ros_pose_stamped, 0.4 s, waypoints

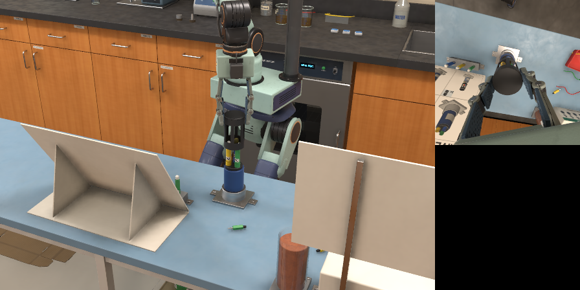R 493 285 1067, 0 0 -100, -65 76 0, 56. Camera 1574 1042 1691, -70 -53 -48, -60 80 -1
pose: {position: {x: 0.4932, y: 0.2846, z: 1.0666}, orientation: {x: -0.347, y: 0.938, z: 0.002, w: 0.002}}
gripper: {position: 0.0560}

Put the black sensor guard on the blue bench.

pose: {position: {x: 0.4908, y: 0.2908, z: 1.1141}, orientation: {x: -0.302, y: 0.953, z: 0.002, w: 0.002}}
gripper: {position: 0.0462}
